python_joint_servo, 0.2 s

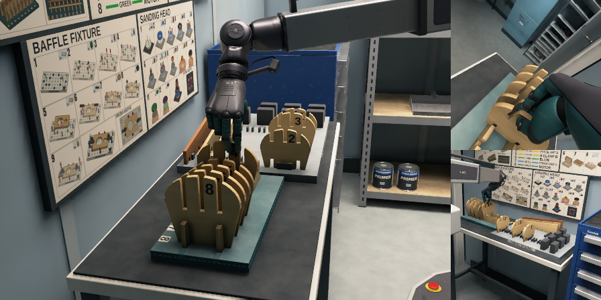R joints -13 83 262 37 -75 -82, 761 276 165, 1 0 -100, 5 100 0, 4, tips 15 38 121, 23 58 122, 4 56 123, -8 28 64, -17 31 57. Torso joints 687. Base. Camera 625 1204 518, 16 -92 -36, -99 -15 -4
arm.servo_j([-0.224, 1.457, 0.262, 0.638, -1.308, -1.429])
arm.gripper.move(0.004)
arm.move_thumb(0.015, 0.038, 0.121)
arm.move_index(0.023, 0.058, 0.122)
arm.move_middle(0.004, 0.056, 0.123)
arm.move_ring(-0.008, 0.028, 0.064)
arm.move_little(-0.017, 0.031, 0.057)
torso.move(0.687)
base.move(0.000, 0.000, 0.000)

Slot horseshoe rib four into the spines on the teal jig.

arm.gripper.move(0.000)
arm.move_thumb(0.015, 0.056, 0.113)
arm.move_index(0.022, 0.051, 0.120)
arm.move_middle(0.005, 0.043, 0.116)
arm.move_ring(-0.008, 0.029, 0.063)
arm.move_little(-0.016, 0.031, 0.058)
